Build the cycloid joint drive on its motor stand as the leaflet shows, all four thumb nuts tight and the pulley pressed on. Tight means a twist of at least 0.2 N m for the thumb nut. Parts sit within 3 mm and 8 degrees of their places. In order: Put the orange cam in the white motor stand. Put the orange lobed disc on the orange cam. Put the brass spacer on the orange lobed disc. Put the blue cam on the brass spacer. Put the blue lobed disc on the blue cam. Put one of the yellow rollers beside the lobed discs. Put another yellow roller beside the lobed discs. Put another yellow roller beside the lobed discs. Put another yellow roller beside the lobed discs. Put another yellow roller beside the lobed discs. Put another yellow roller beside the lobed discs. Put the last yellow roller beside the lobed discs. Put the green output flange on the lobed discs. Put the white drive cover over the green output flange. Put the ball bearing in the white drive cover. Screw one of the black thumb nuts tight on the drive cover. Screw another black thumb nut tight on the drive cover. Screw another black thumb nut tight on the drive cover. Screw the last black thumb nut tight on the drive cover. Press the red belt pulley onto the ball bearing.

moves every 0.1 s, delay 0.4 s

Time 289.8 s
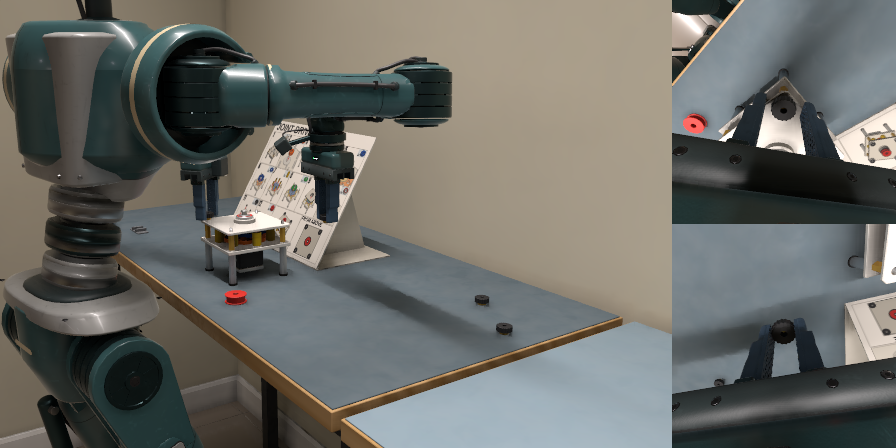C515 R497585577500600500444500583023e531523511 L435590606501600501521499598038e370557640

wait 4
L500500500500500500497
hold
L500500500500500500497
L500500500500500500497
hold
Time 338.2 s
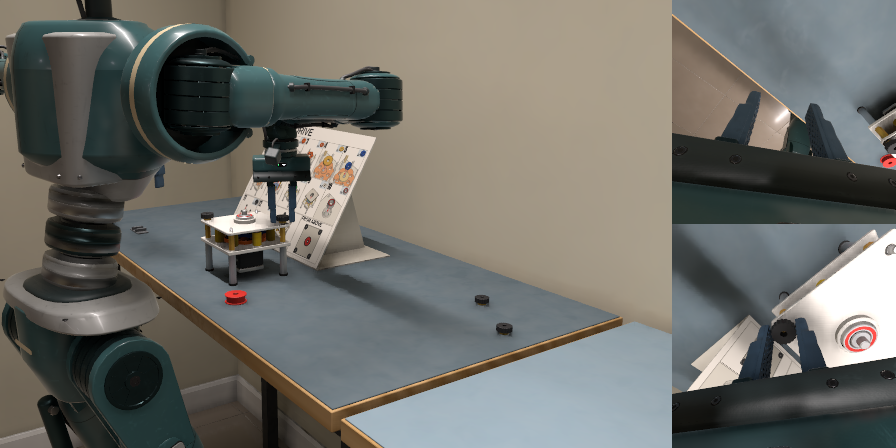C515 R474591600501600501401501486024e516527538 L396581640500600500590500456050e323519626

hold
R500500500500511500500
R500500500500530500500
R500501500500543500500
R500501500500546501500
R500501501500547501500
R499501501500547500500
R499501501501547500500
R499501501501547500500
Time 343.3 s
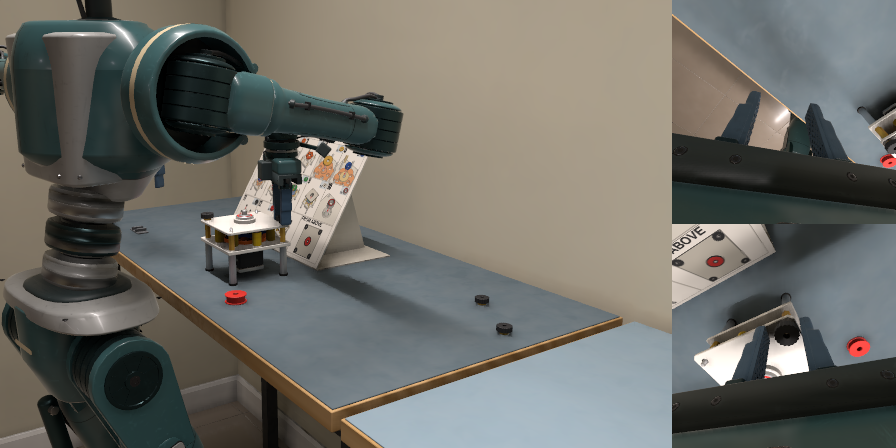C515 R473591600499600500554501416034e515537537 L396581640500600500590500456050e323519626

R500500500500450500500
R500500500500450500500
R500500500500450500500
R501500500500450500500
R501500500500450500500
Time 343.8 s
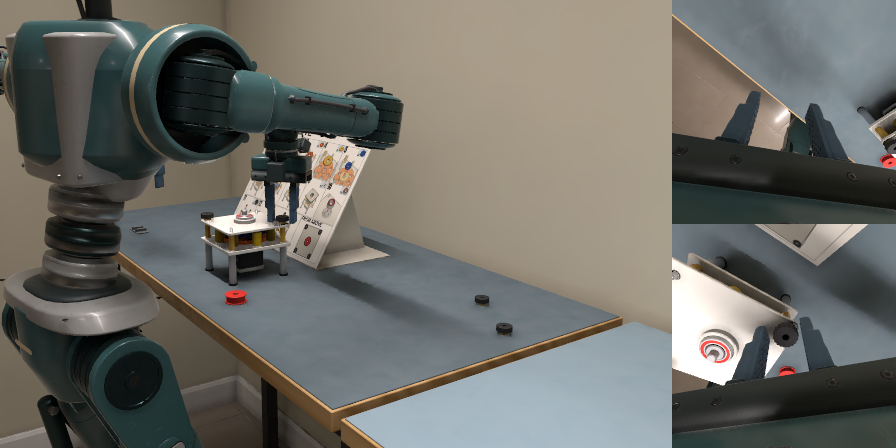C515 R473591599499600499600501495034e516534537 L397581640500600500590500456050e323519626

R500500500500450500500
R500500500500450500500
R500500500500450500500
R500500500500450500500
R500500500500450500500
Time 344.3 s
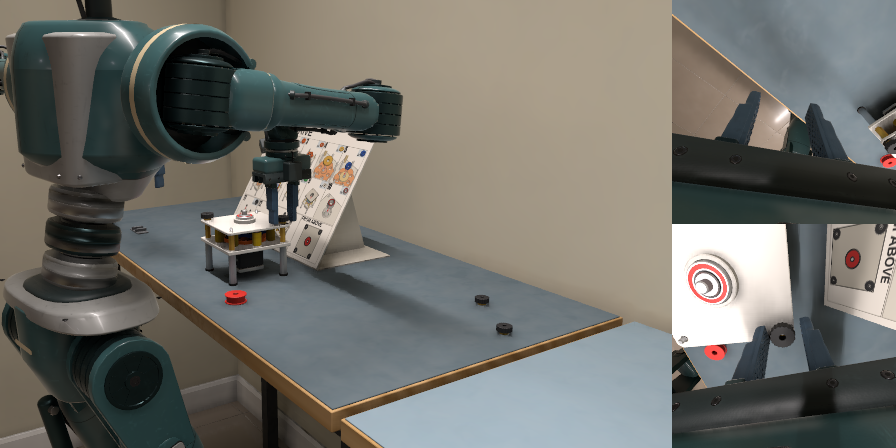C515 R474591599500600499562501579034e516531538 L397581640500600500590500456050e323519626

R500500500499450500500
R500500500499450500500
R500500500500450500500
R500500500500450500500
R500500500500450500500
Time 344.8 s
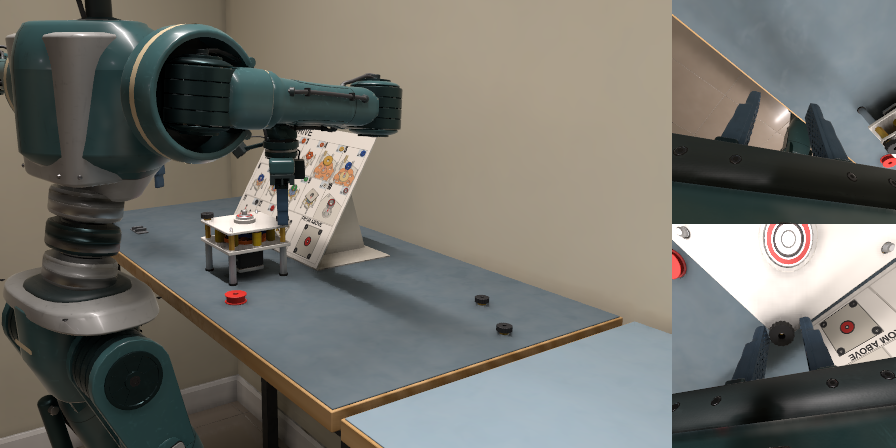C515 R474591599501600499471501596034e516529538 L397581640500600500590500456050e323519626

R500500500500450500500
R500500500500451500500
R500500500500454500500
R500500500500471500500
R500500500500490500500
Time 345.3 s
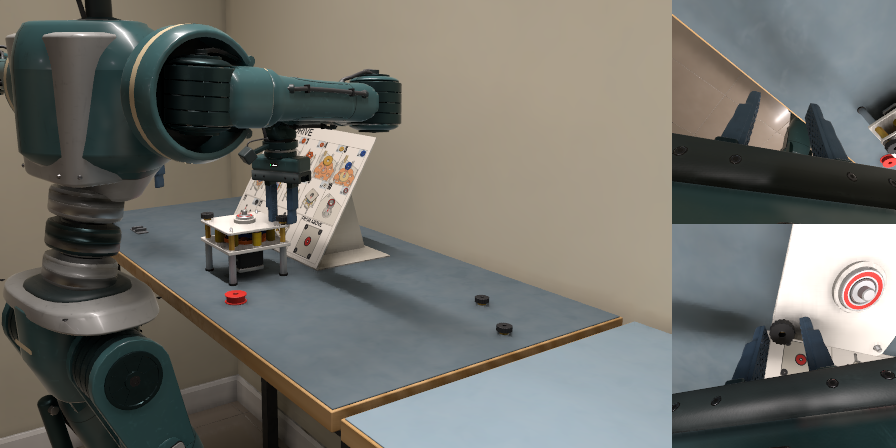C515 R474591600501600500405501532034e516528538 L396581640500600500590500456050e323519626

hold
hold
R500500500500500500497
hold
R500500500500500500497
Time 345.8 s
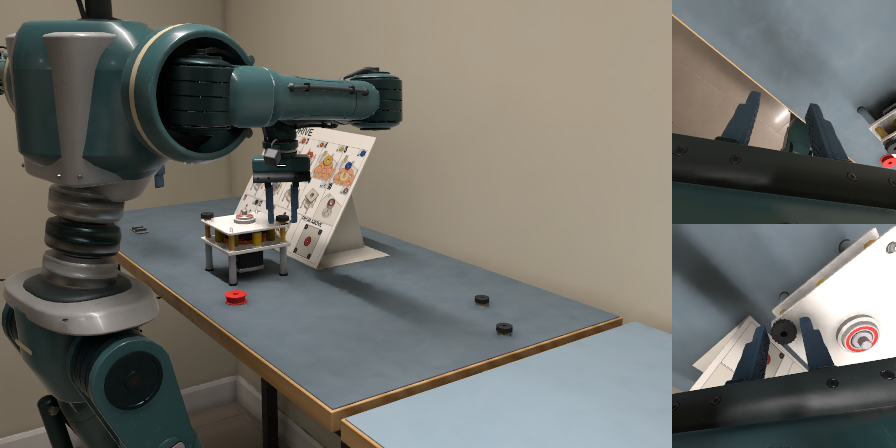C515 R474591600501600501401501488034e516527538 L397581640500600500590500456050e323519626

hold
R500500500500500500497
hold
R501500500500500500497
hold
R501500500500500500497
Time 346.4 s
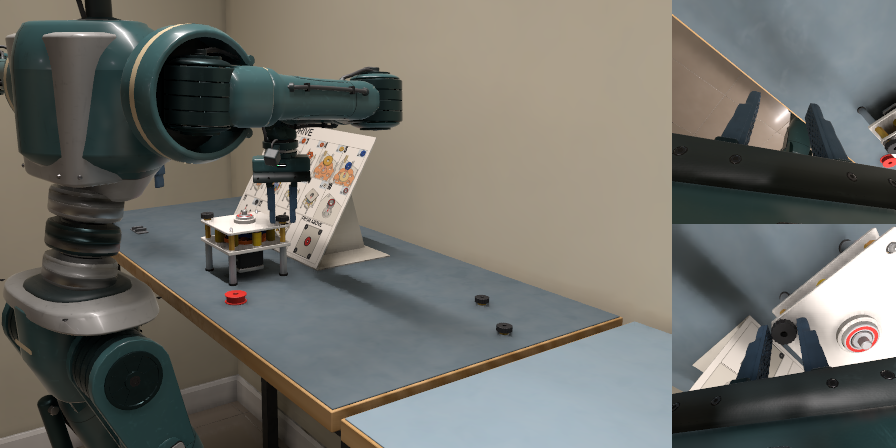C515 R474591600501600501401501488025e516527538 L396581640500600500590500456050e323519626

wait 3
R501500500500511500500
R501501500500530500500
R501501500500543500500
R500501500500547500500
R500501500500547500500
R500501500501546500500
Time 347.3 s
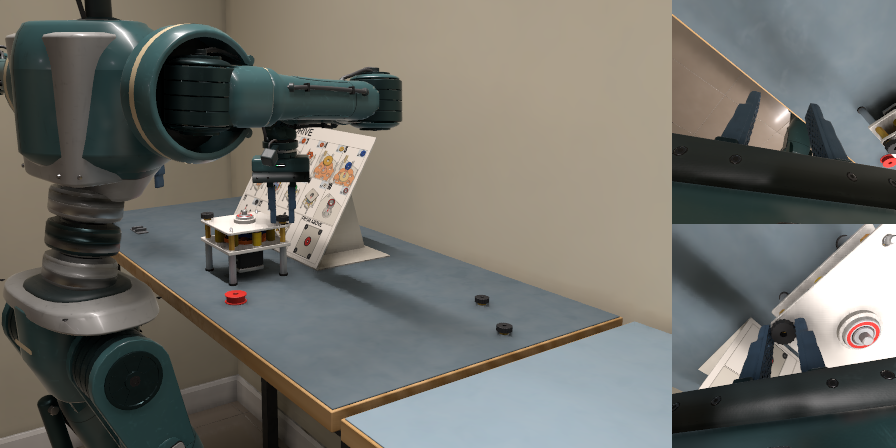C515 R474591600501600501400501508025e516527538 L396581640500600500590500456050e323519626

R499501501501546500500
R499501501500547501500
R499501501501547501500
R499501501501547500500
R499500502501540500500
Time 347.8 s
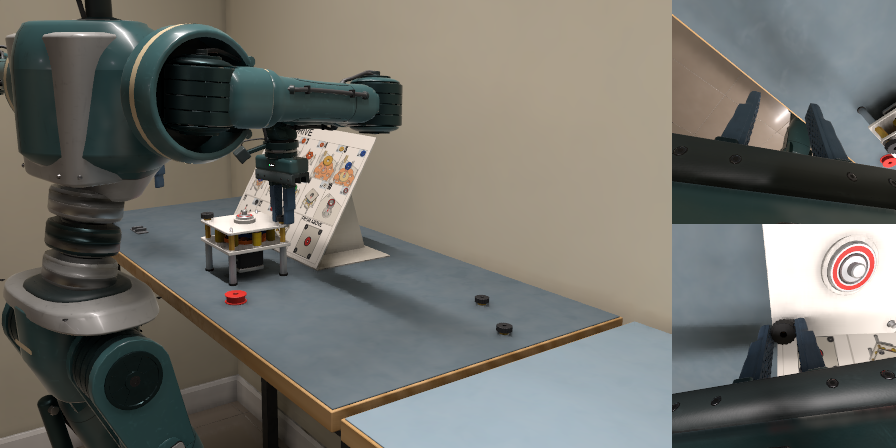C515 R474591599502600500443501582025e516529538 L397581640500600500590500456050e323519626

R498500502501526501500
R498500502501518501500
R499500502501515500500
R499500503501515500500
R499501503501515500500
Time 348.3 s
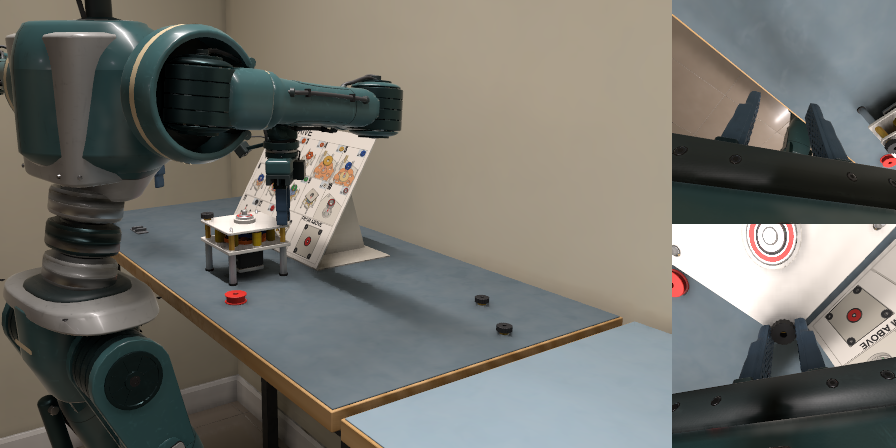C515 R474592599501600499515501599025e516530538 L397581640500600500590500456050e323519626

R499500503501521501500
R499500503501534501500
R499500503501543500500
R499500503501546500497
R500501503501547500497
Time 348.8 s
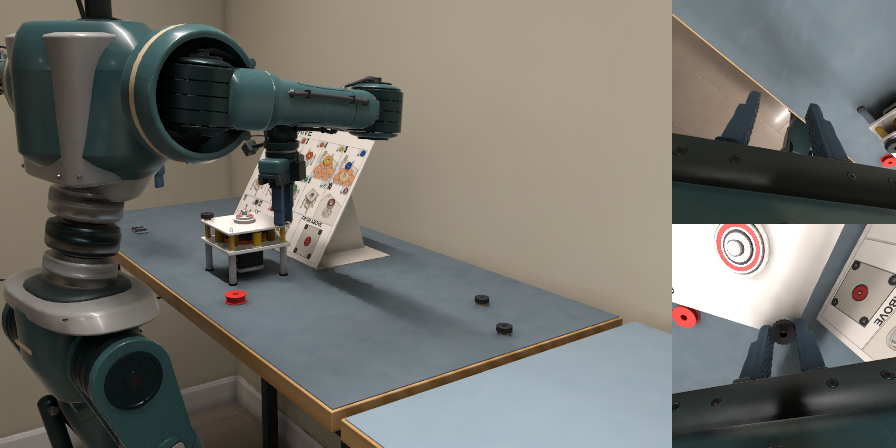C515 R474592599501600499546501589025e516531538 L397581639500600500590500456050e323519626

R500501503501547500500
R500500503501547500500
R500500503501547500497
R500500503501547499500
R500500503501547499500
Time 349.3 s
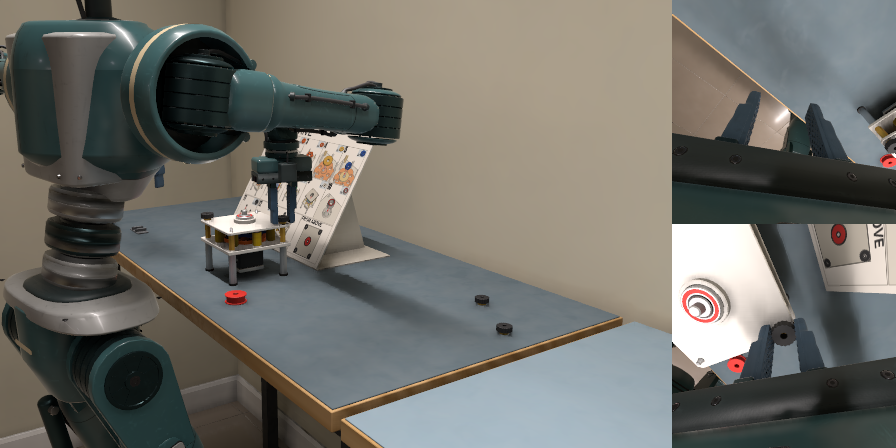C515 R473592599500600499597500523024e516533537 L396581639500600500590500456050e323519626

R501500503501547500500
R501500503501547500500
R501500503501547500500
R501500503501546499500
R501500503501546499500
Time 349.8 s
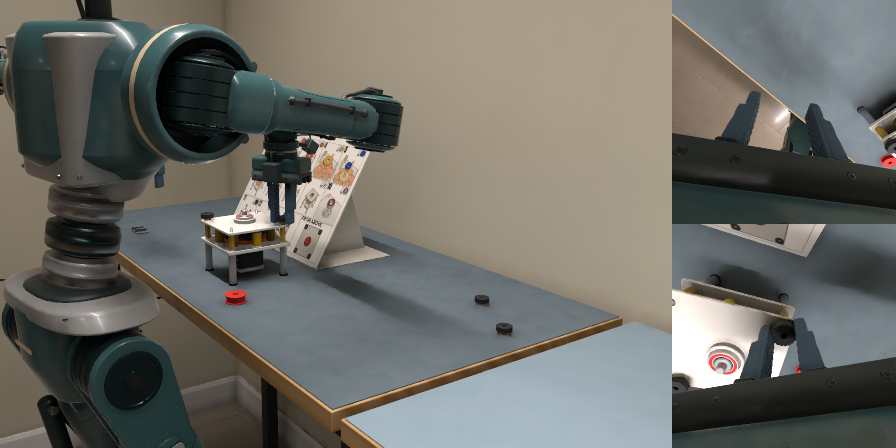C515 R473592599500600499579500439024e516536537 L396581640500600500590500456050e323519626

R501501503502547500500
R501500502502547500500
R501500502501547500500
R501500502501538500500
R501500502501519499500
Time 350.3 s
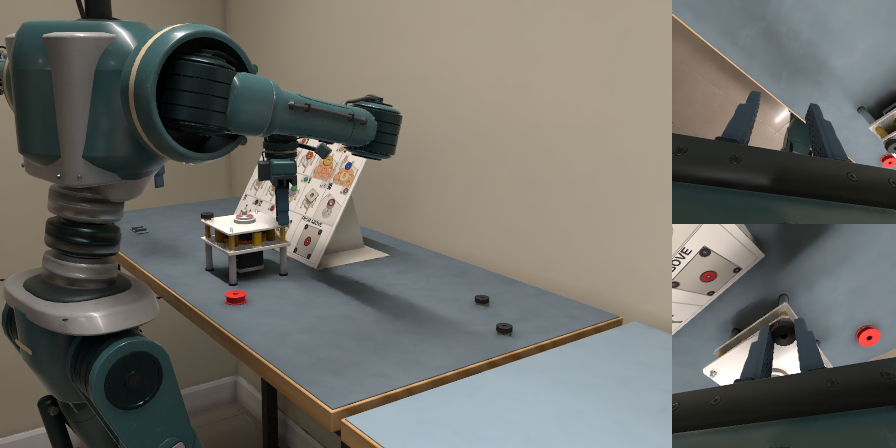C515 R473592599500600500502500400024e515539537 L396581640501600500590500456050e323519626

hold
R501500502501501500500
hold
hold
R500500500500500500500
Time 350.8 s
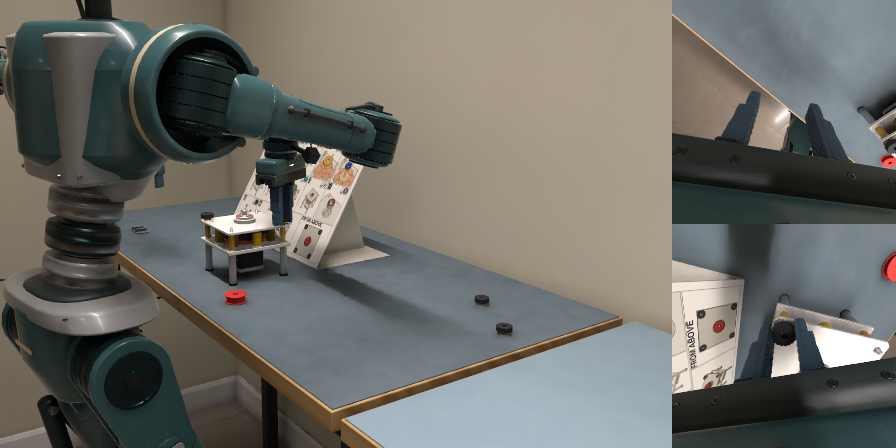C515 R474592599500600500452501412024e515541537 L396581640500600500590500456050e323519626

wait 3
R500500500500499500511
hold
R500500500500500500500
hold
R500500501
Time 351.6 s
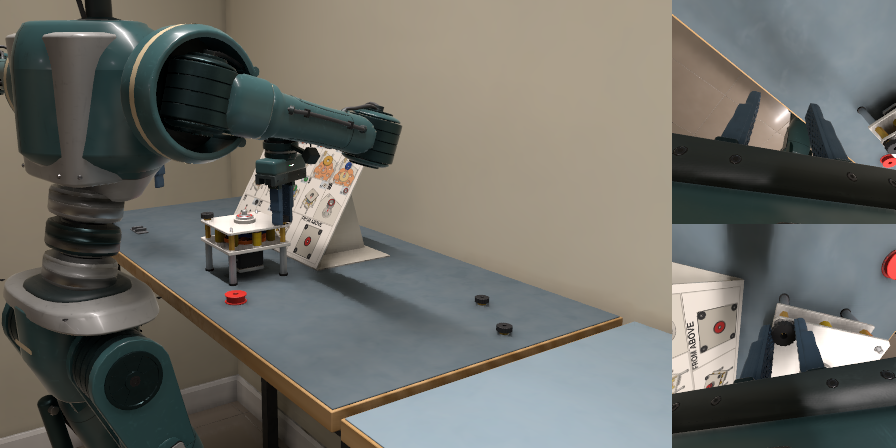C515 R474592599500600500451501413023e515541536 L396581640500600500590500456050e323519626

R500499502
R500498502500493500500
R500499501500474500500
R500500500500457500500
R500500500500451500500
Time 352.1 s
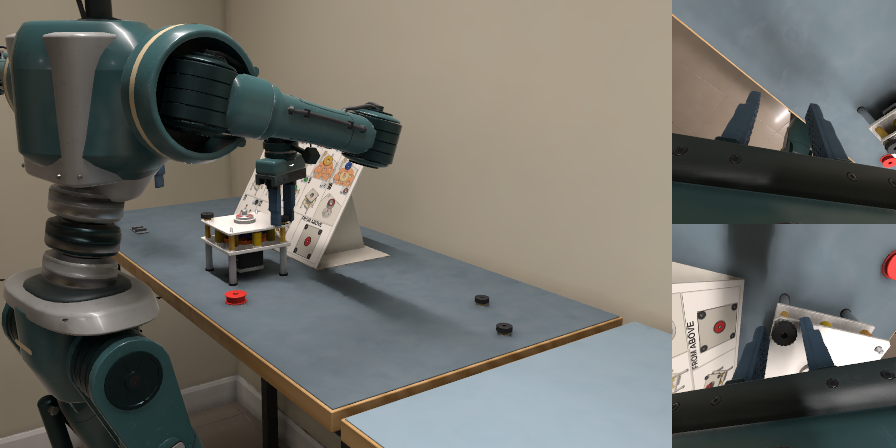C515 R474592600500600500451500413034e514541537 L397581640500600500590500456050e323519626

R500500500500450500500
R500500500500450500500
R500500500500450501500
R500500500500450501500
R500500500500450500500
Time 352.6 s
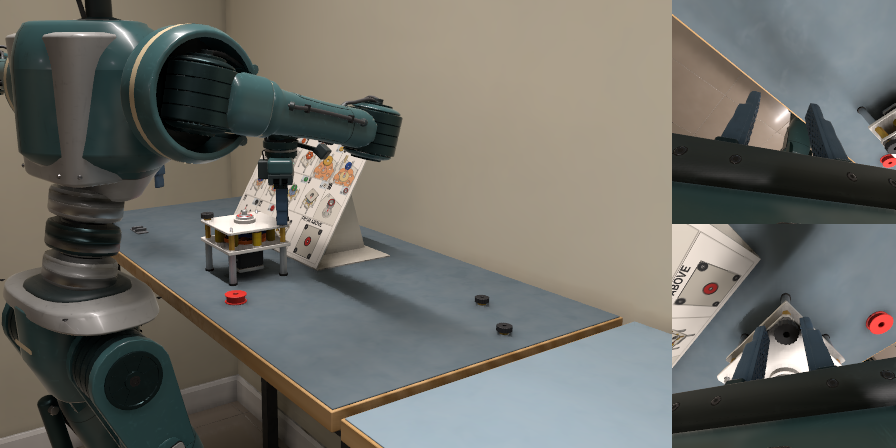C515 R473591600500600500523500403034e515538537 L397581640500600500590500456050e323519626

R500500500500450500500
R500500500500450500500
R500500500500450500500
R500500500500450500500
R500500500500450500500
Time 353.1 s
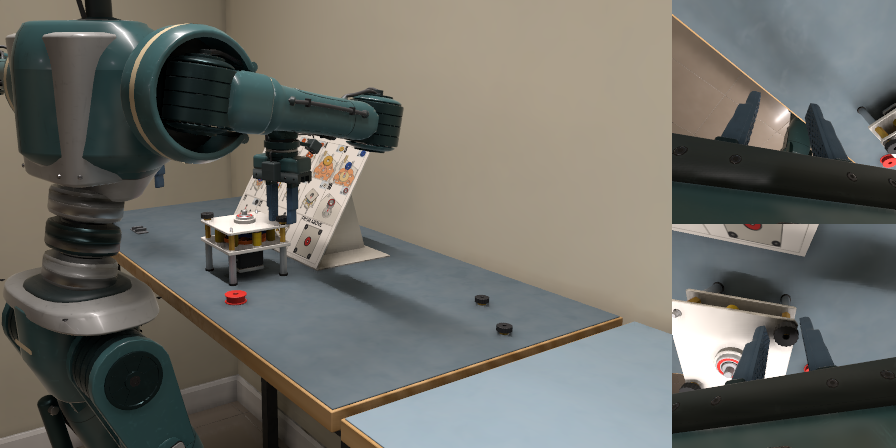C515 R473591600499600500593501462034e516535537 L396581640500600500590500456050e323519626

R500500500500450500500
R500500500500450500500
R500500500500450501500
R500500500500450501500
R500500500500450500500
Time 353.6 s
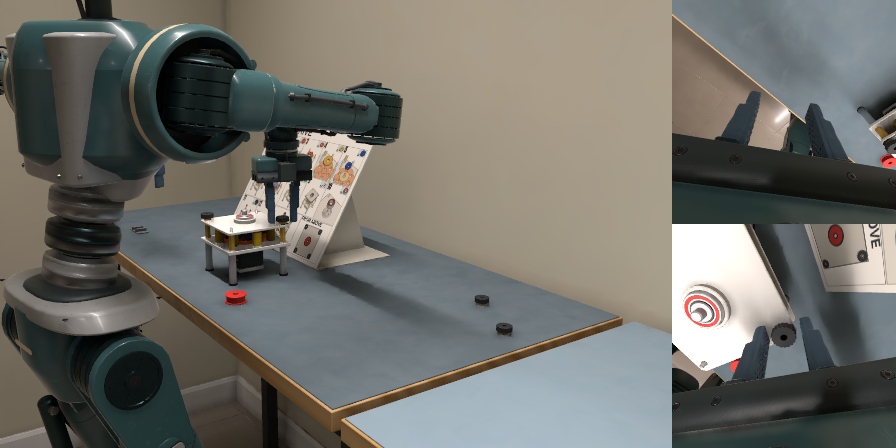C515 R473591599500600499584501554034e516532538 L397581640500600500590500456050e323519626

R500499500500450500500
R500499500500450500500
R500500500500450500500
R500501500500450500500
R500500500500450500500
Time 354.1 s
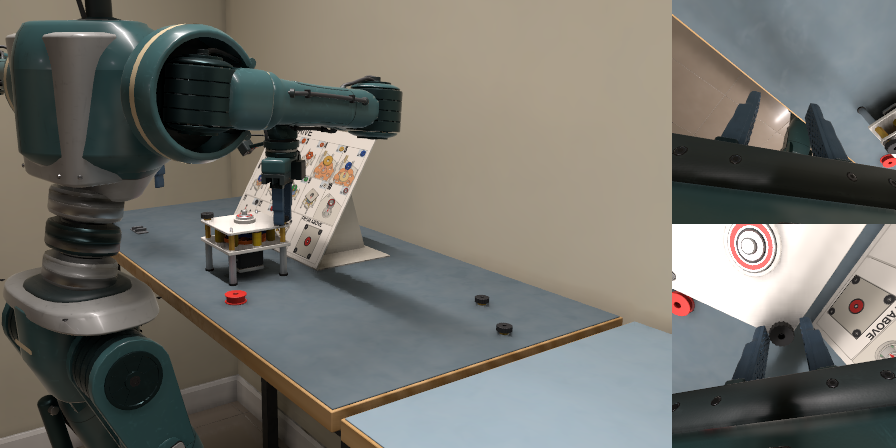C515 R474591599500600499505501600034e516530538 L397581640500600500590500456050e323519626

R500500500500450500500
R500500500500450500500
R500500500500449500500
R500500500500450500500
R500500499500456500500
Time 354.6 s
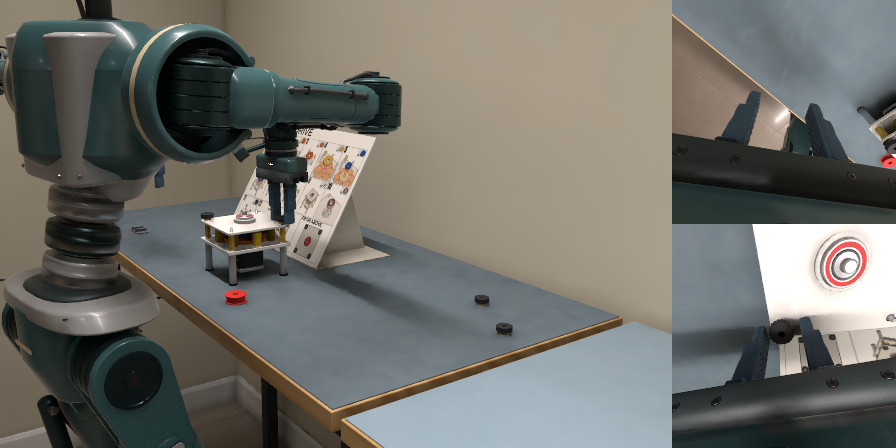C515 R474591600501600500421501562034e516528539 L396581640500600500590500456050e323519626

R501500499500475500500
hold
R500500501
hold
R499500500500500500497
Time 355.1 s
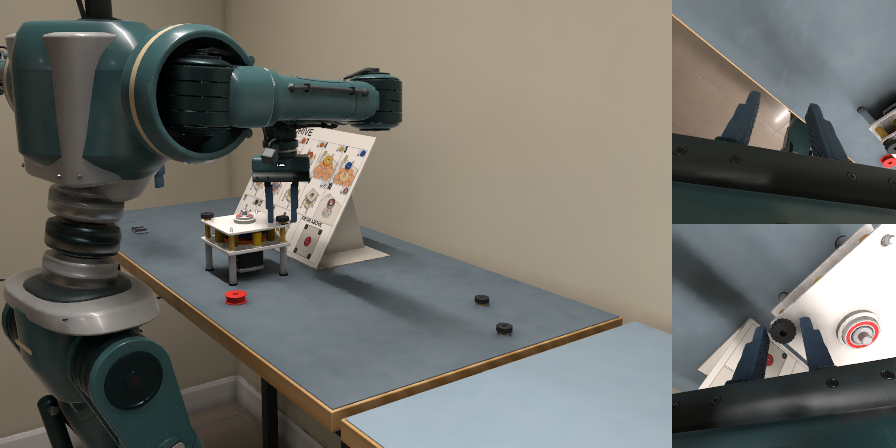C515 R474591600501600501401501487034e516527538 L396581640500600500590500456050e323519626

hold
R500500500500500500497
hold
R500500500500500500497
hold
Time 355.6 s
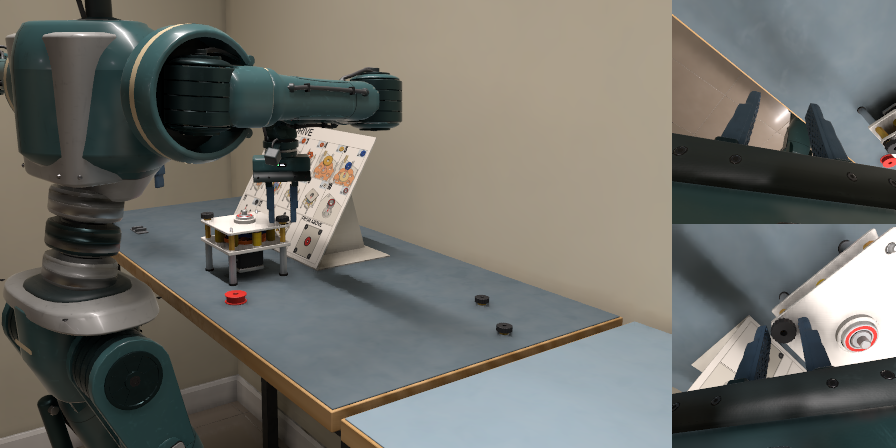C515 R474591600501600501401501487031e516527538 L397581640500600500590500456050e323519626

R500500500500500500497
hold
R500500500500500500497
hold
hold
